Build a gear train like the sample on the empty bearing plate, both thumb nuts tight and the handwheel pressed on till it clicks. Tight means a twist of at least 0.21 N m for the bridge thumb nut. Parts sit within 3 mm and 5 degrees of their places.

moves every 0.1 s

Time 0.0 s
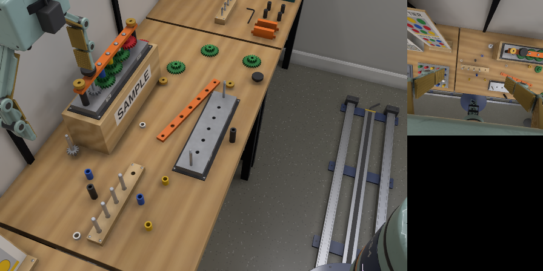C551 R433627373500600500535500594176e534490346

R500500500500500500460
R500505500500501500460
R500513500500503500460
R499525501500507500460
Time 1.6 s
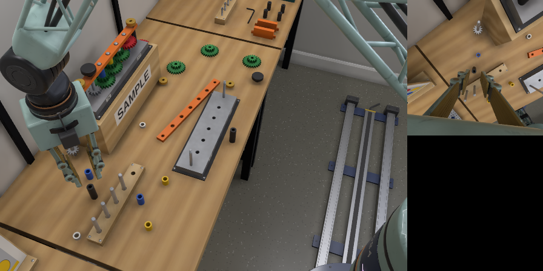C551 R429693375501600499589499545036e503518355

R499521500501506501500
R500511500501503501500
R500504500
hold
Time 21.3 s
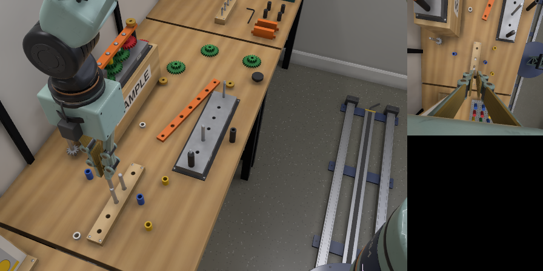C551 R445674367499600500594501465009e522499350

R532497547
R533501546
R535504545
R535506544
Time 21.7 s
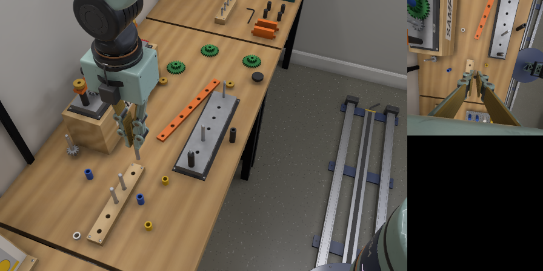C551 R461674389498600499594501465009e529496362

R537508542
R538509540
R539511539
R540513538
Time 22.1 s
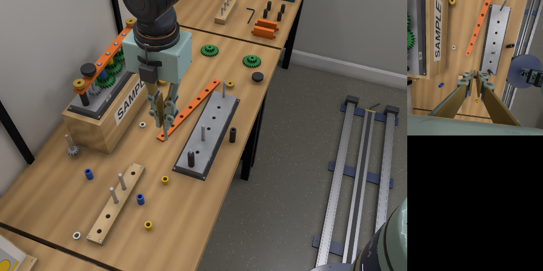C551 R477677407498600499594501465009e536496374

R540514537
R541516535
R541518532
R536520527
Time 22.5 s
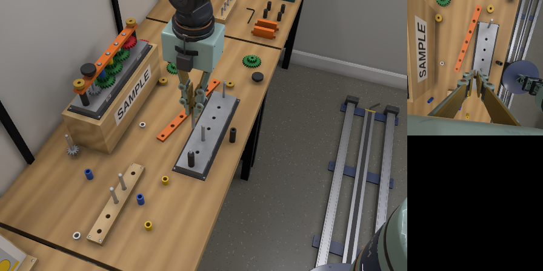C551 R494684422498600499594501465009e542498386

R528519521
R517518512
R508516505
R502510501
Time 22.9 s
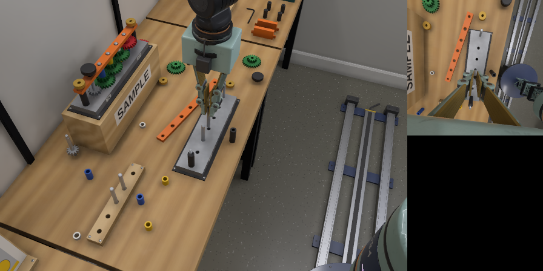C551 R502692428499600499594501465009e542501394

R499503500501500499500
hold
hold
R500503500
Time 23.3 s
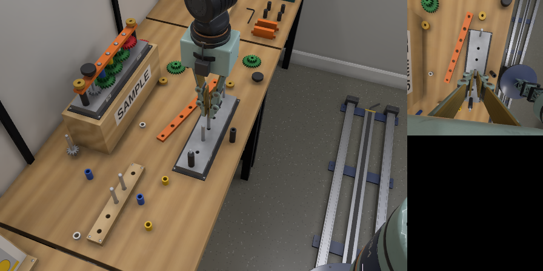C551 R502693428500600500594500465009e541502393

R500507501
R500510501
R500510500
R500509500
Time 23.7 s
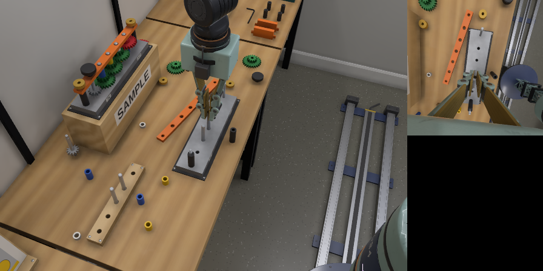C551 R502696428500600500594500465009e539504396

R500507500
R500504500
hold
hold
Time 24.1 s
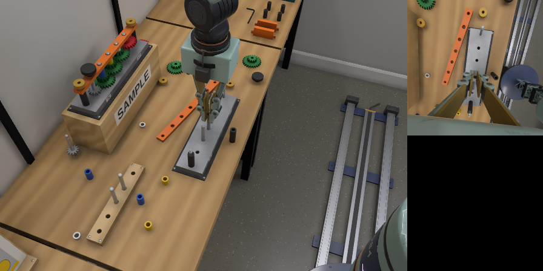C551 R502698428500600500594500465009e538506396

R500500500
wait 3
R500500500500500500514
R500500500500500500513
hold
hold
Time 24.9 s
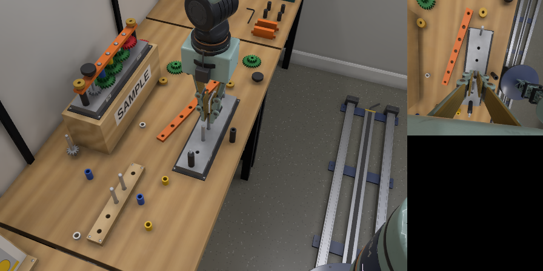C551 R502698428500600500594500465018e538506396

hold
hold
hold
hold
R500492500
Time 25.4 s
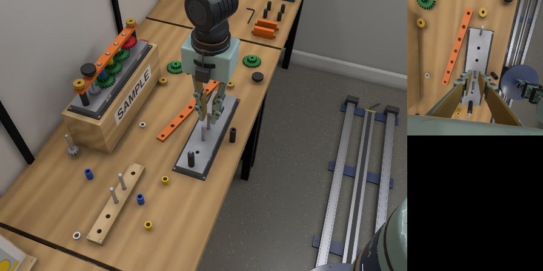C551 R502698428500600500594500465022e538506396

R500482500
R498474498
R495473494500500500506
R484476484
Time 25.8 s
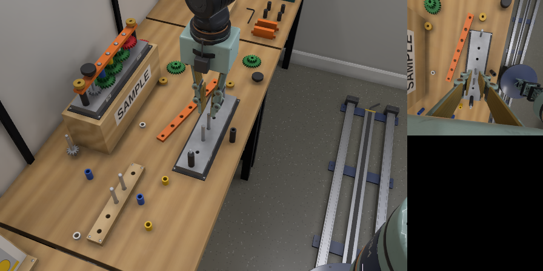C551 R501688427499600500594501465022e543499391

R474481473
R464489464
R462495460499500499500
R460498460
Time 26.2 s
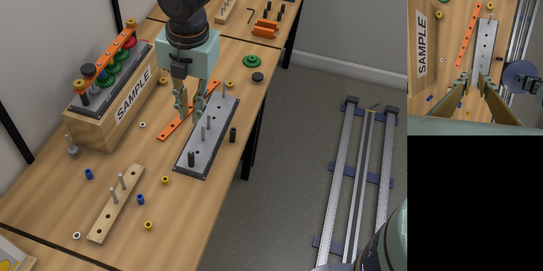C551 R488682413500600501594500465022e538497379

R459501460
R460503459
R460504459
R461504459
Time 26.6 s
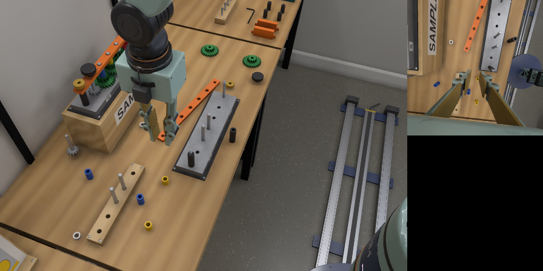C551 R471683396502600501594499465028e528499367

R460505459
R460508459
R461509461
R465509464
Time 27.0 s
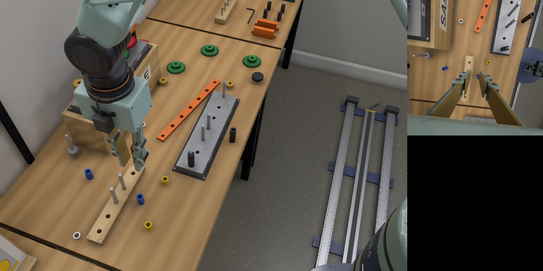C551 R454686379502600501594499465028e517504357

R470509469
R478508478
R486508486
R494505494
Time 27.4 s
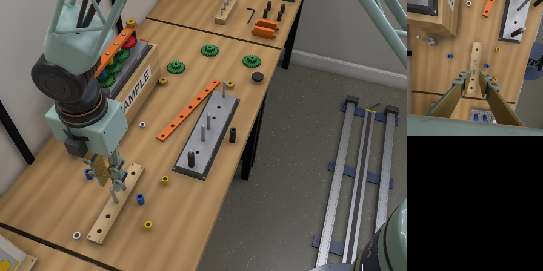C551 R444689369502600501594499465028e510509351

hold
hold
hold
R500510500
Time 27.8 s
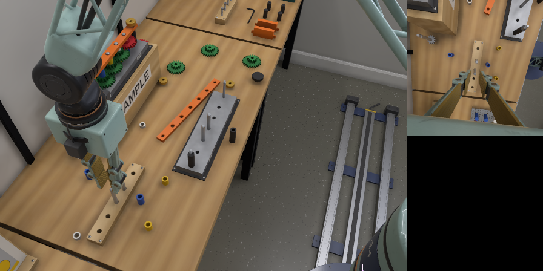C551 R444689368500600500594500465028e510509351

R499519500
R499522500
R500517500
R501509500
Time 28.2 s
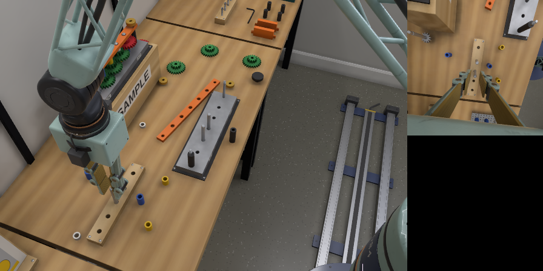C551 R444697368501600500594499465028e506514352

hold
hold
R500499500500500500472
R499500500500500500500
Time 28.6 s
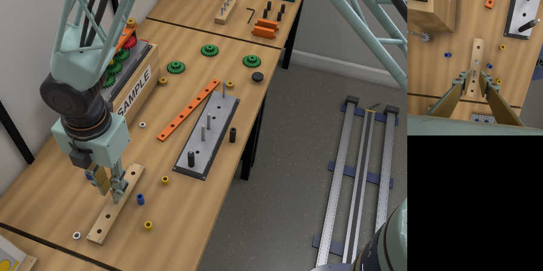C551 R444698368500600500594500465028e505514353

hold
hold
hold
hold
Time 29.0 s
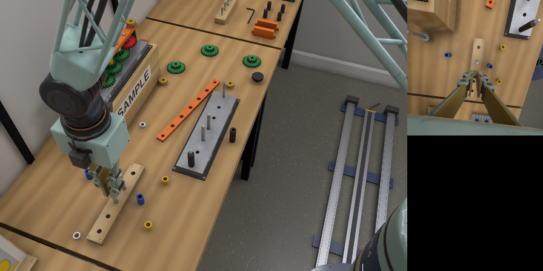C551 R444698368500600500594500465009e505514353

hold
hold
R500491500
R500480500
R501466500
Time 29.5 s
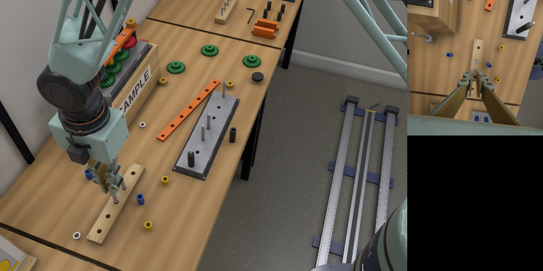C551 R444692368500600500594500465009e508512352

R501459502
R504459507
R508466515
R516476528
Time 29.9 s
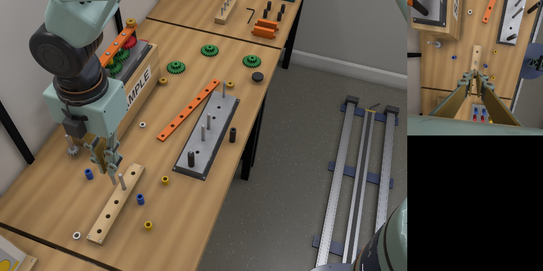C551 R446676373499600500594501465009e518502351

R524484540
R530491547
R532497548
R533501546
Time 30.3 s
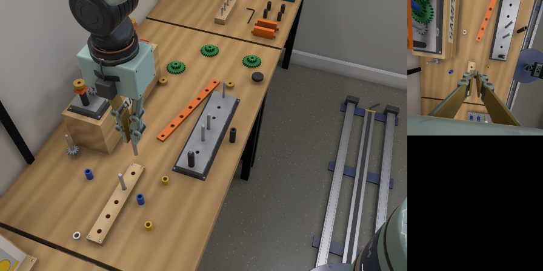C551 R459673392499600498594500465009e528498362

R534504545
R536507544
R537508543
R538510541
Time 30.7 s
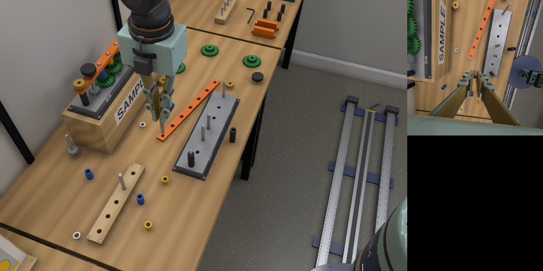C551 R474676411499600498594501465009e535497374

R539511539
R540513538
R541514537
R542516535
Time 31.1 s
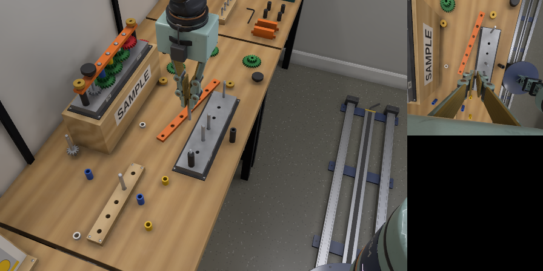C551 R489680425499600498594501465009e541498386

R541518532
R535519527
R529520521
R518518513
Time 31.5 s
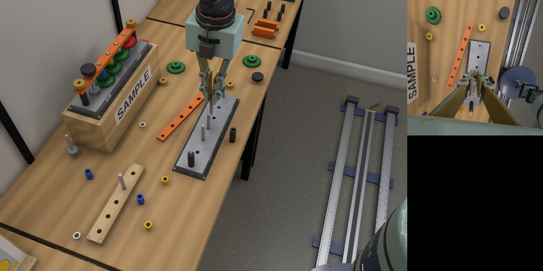C551 R505689438499600499594500465009e546501397

R507515506
R501509501
hold
hold
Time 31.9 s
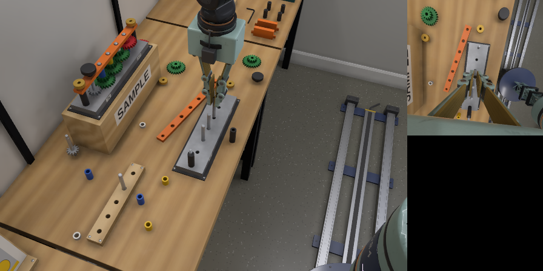C551 R506693438500600500594500465009e544504400

hold
R500504500
R501507500
R500510500
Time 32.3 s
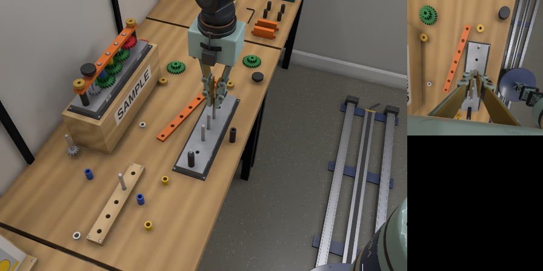C551 R506695438500600500594500465009e544504400

R500510500
R500509500
R500507500
R500504500
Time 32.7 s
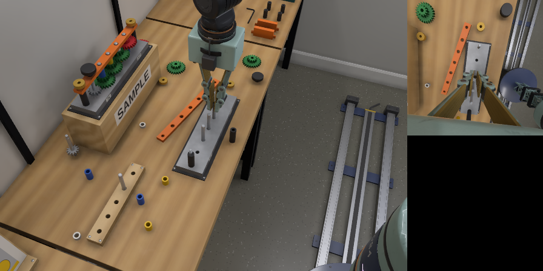C551 R506698438500600500594500465009e542507402

hold
hold
R500500500
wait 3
R500500500500500500515
R500500500500500500513
hold
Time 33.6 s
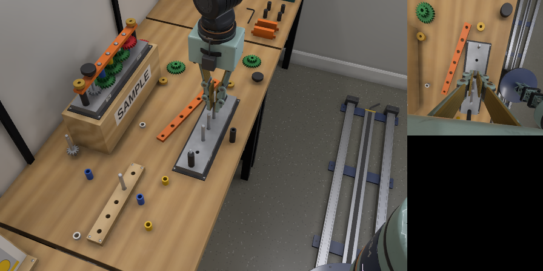C551 R506698438500600500594500465017e542507402

hold
hold
hold
R500492500
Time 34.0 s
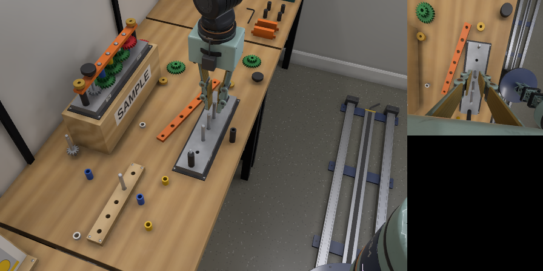C551 R506698438500600500594500465022e542507402

R500482499
R498474498
R494472495500500500506
R484476484
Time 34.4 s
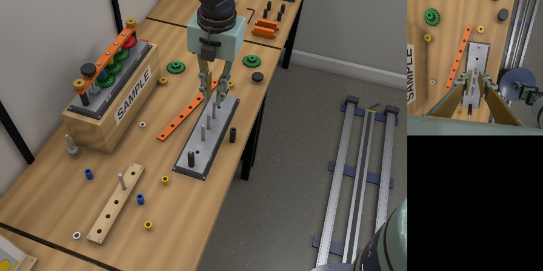C551 R505689437500600500594500465022e546501397

R473481472
R464489463
R461494460
R460498460
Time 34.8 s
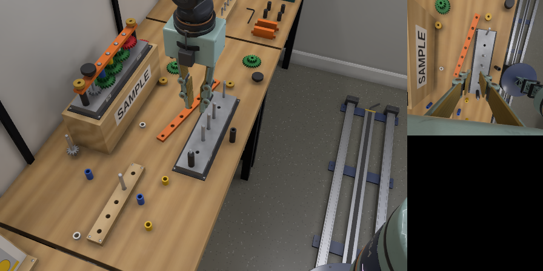C551 R492683423501600501594500465028e540498385

R460501460
R460502459
R460503458
R459505459
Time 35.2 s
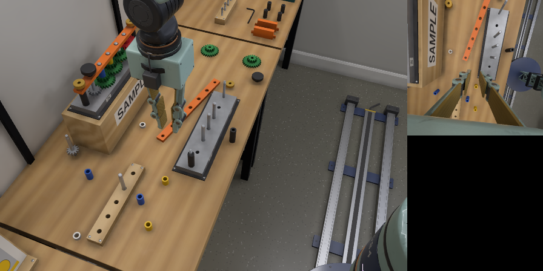C551 R475683406501600501594499465028e530500373

R460506459
R460508460
R461508460
R464509464
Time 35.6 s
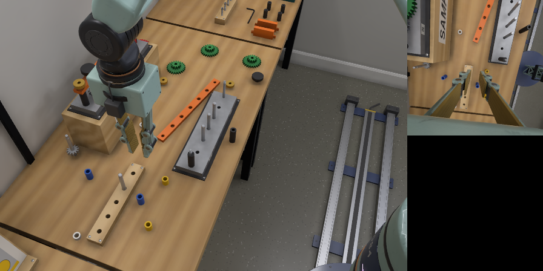C551 R458686389501600501594499465028e519504363

R470509469
R478508478
R486508486
R493505494
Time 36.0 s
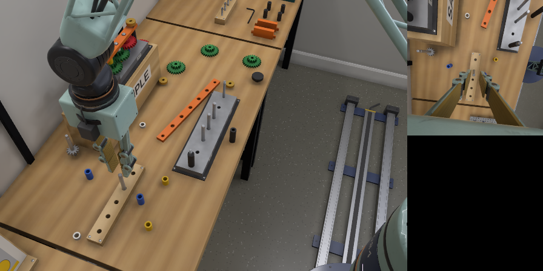C551 R448689378501600501594499465028e513509357

hold
hold
hold
R500510500
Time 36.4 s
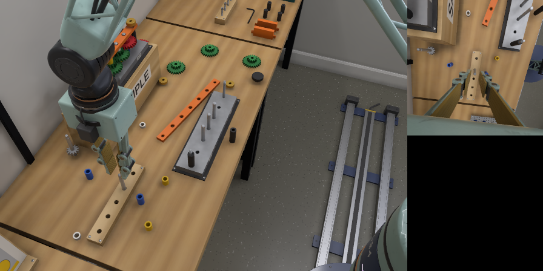C551 R448690378500600500594500465028e512509357

R499518500
R499522500
R500517500
R500509500
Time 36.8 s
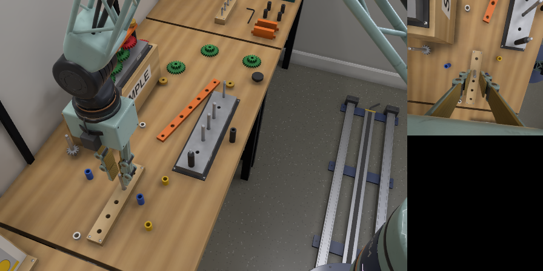C551 R448697378500600500594500465028e508513359

hold
hold
R500500500500500500472
hold
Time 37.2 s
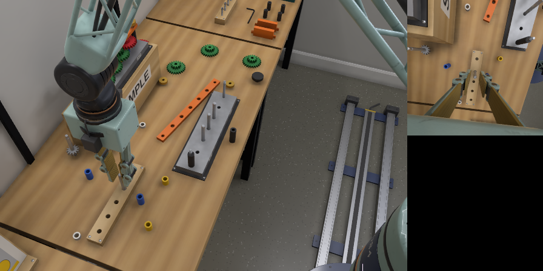C551 R447698378500600500594500465028e508514359

hold
hold
hold
hold
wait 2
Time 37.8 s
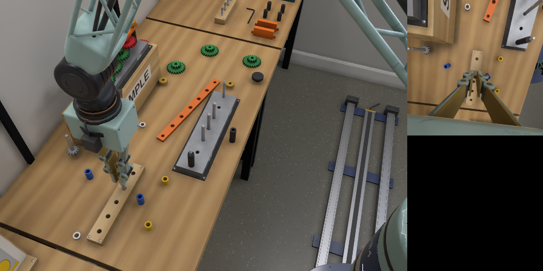C551 R447698378500600500594500465009e508514359

R500494500
R500487500
R501479501
R502475505
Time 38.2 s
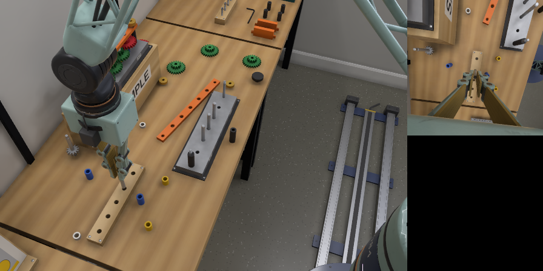C551 R448693378500600500594500465009e511511358

R509475516
R516478528
R523483538
R527487542
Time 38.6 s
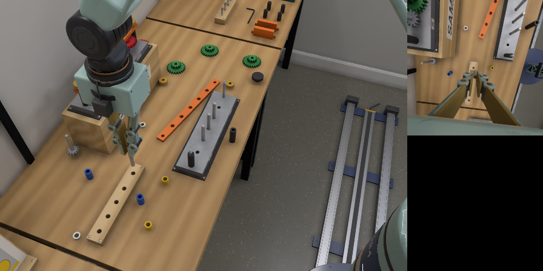C551 R455683391499600499594500465009e519504363

R529491544
R531494543
R532496543
R533497542
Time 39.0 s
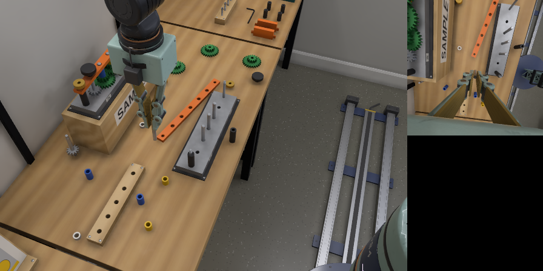C551 R468680410499600499594500465009e529501374

R534498541
R535500540
R537502539
R538503538
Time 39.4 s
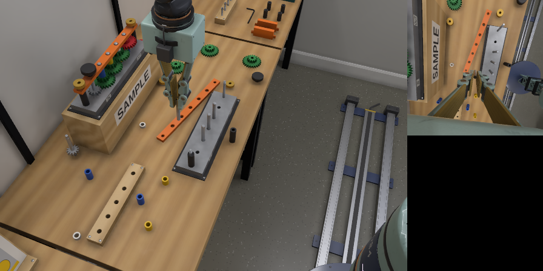C551 R484681427499600499594501465009e538500385

R539505536
R540507535
R540510534
R540512532
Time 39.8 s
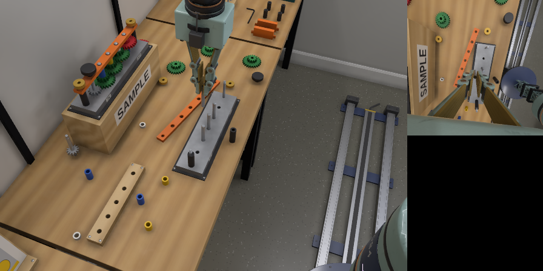C551 R500684442499600499594501465009e546500396

R534516526
R527519519
R516519511
R506516504
